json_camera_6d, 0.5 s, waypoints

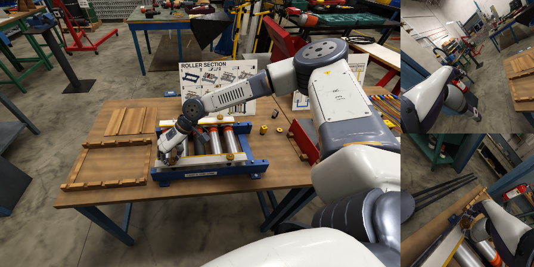R -101 97 632, 0 69 73, -92 29 -27, 15, tips 14 33 123, 24 64 125, 5 61 124, -10 42 56, -21 42 51. L -530 55 185, -19 35 92, 41 88 -25, 96, tips 15 12 123, 21 -106 124, 4 -106 125, -13 -107 122, -28 -104 102. Base. Camera 656, 0 -69 -72
{"right": {"position": [-0.101, 0.097, 0.632], "rotation": [0.391, 0.668, -0.633, -0.920, 0.286, -0.266], "gripper": 0.015, "thumb": [0.014, 0.033, 0.123], "index": [0.024, 0.064, 0.125], "middle": [0.005, 0.061, 0.124], "ring": [-0.010, 0.042, 0.056], "little": [-0.021, 0.042, 0.051]}, "left": {"position": [-0.530, 0.055, 0.185], "rotation": [0.891, -0.329, 0.312, 0.411, 0.877, -0.250], "gripper": 0.096, "thumb": [0.015, 0.012, 0.123], "index": [0.021, -0.106, 0.124], "middle": [0.004, -0.106, 0.125], "ring": [-0.013, -0.107, 0.122], "little": [-0.028, -0.104, 0.102]}, "base": [0.000, 0.000, 0.000]}

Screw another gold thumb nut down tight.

{"right": {"position": [-0.102, 0.097, 0.632], "rotation": [0.144, 0.718, -0.680, -0.990, 0.105, -0.099], "gripper": 0.000, "thumb": [0.018, 0.047, 0.119], "index": [0.023, 0.056, 0.123], "middle": [0.006, 0.057, 0.122], "ring": [-0.010, 0.042, 0.056], "little": [-0.021, 0.042, 0.051]}, "left": {"position": [-0.532, 0.054, 0.186], "rotation": [0.892, -0.329, 0.311, 0.411, 0.876, -0.252], "gripper": 0.096, "thumb": [0.015, 0.012, 0.123], "index": [0.021, -0.106, 0.124], "middle": [0.004, -0.106, 0.125], "ring": [-0.013, -0.107, 0.122], "little": [-0.028, -0.104, 0.102]}, "base": [0.000, 0.000, 0.000]}
